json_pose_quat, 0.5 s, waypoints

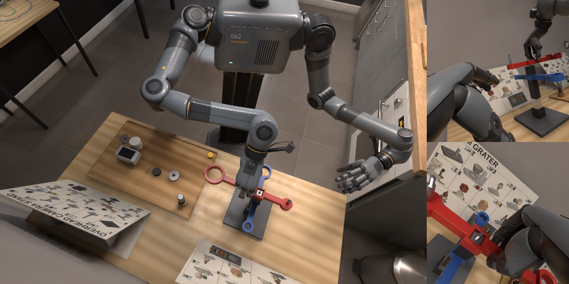R 590 7 269, 1 0 -100, 95 -31 0, 12, tips 17 31 123, 25 60 124, 6 60 124, -14 43 56. L 495 354 208, 15 -73 -67, -68 41 -60, 96, tips 17 13 122, 29 -106 123, 6 -107 125, -18 -107 121. Base. Camera 842 -93 976, -51 -3 -86, -8 100 1
{"right": {"position": [0.590, 0.007, 0.269], "rotation": [0.001, 0.809, 0.588, 0.003], "gripper": 0.012, "thumb": [0.017, 0.031, 0.123], "index": [0.025, 0.060, 0.124], "middle": [0.006, 0.060, 0.124], "ring": [-0.014, 0.043, 0.056]}, "left": {"position": [0.495, 0.354, 0.208], "rotation": [0.086, 0.366, -0.836, 0.399], "gripper": 0.096, "thumb": [0.017, 0.013, 0.122], "index": [0.029, -0.106, 0.123], "middle": [0.006, -0.107, 0.125], "ring": [-0.018, -0.107, 0.121]}, "base": [0.000, 0.000, 0.000]}

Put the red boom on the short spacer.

{"right": {"position": [0.590, 0.008, 0.264], "gripper": 0.000, "thumb": [0.022, 0.059, 0.112], "index": [0.024, 0.045, 0.119], "middle": [0.006, 0.047, 0.118], "ring": [-0.013, 0.043, 0.056]}, "left": {"position": [0.494, 0.353, 0.209]}}
